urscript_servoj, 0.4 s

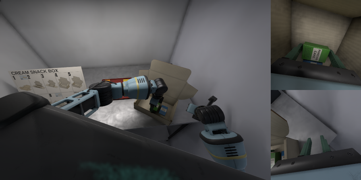R joints 30 22 -23 116 4 -91 39, 499 -244 82, 58 -12 -81, -20 -98 0, 30. L joints 76 5 -80 68 61 -85 139, 497 -1 21, 0 0 -100, 98 -20 0, 88. Torso joints 485. Base. Head 18 50. Camera 129 24 603, 61 20 -76, 31 -95 0
servoj([0.5155, 0.3793, -0.4038, 2.0212, 0.0732, -1.5859, 0.6754]) # right
rq_move(185) # right
servoj([1.3348, 0.0911, -1.3995, 1.1787, 1.0632, -1.4852, 2.4318]) # left
rq_move(52) # left
set_torso([0.485])
set_base([0.000, 0.000, 0.0000])
set_head([0.3126, 0.8710])

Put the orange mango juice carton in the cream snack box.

servoj([0.5145, 0.3793, -0.4042, 2.0203, 0.0729, -1.5850, 0.6757]) # right
servoj([1.4182, 0.1306, -1.3639, 1.2963, 1.1320, -1.5917, 2.4872]) # left
set_base([0.000, 0.000, 0.0001])
set_head([0.3115, 0.8713])
